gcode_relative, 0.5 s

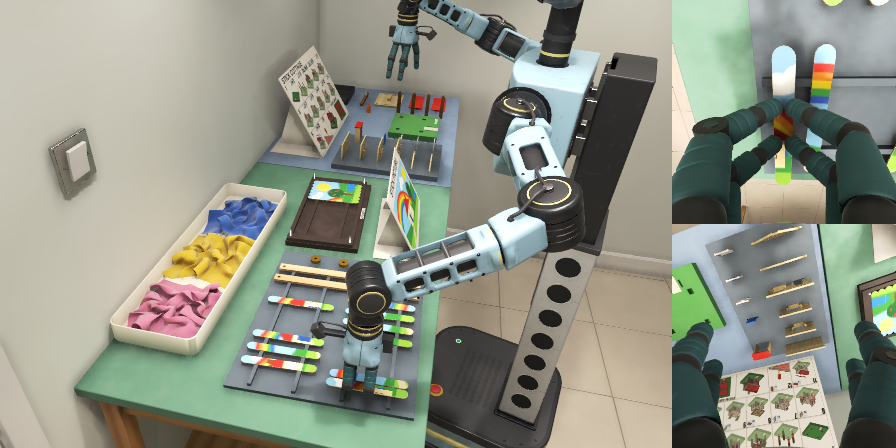R 495 -251 321, 0 0 -100, 0 100 0, 112, tips 19 -66 131, 19 66 131, -19 66 131, -19 -66 131. L 169 666 49, 0 0 -100, 30 -96 0, 1, tips 18 8 130, 19 -9 130, -19 -9 129, -19 8 129. Base. Camera -69 1231 798, 39 -74 -56, -88 -48 2

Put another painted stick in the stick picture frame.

T2 G91 G1 X28.4 Y-39.9 Z17.5 A0.0 B0.0 C0.0 S0.0
T2 M100 (thumb) 0.0 -1.1 -1.0
T2 M100 (index) 0.0 0.0 -1.0
T2 M100 (middle) 0.0 1.0 -1.0
T2 M100 (ring) 0.0 -1.0 -1.0
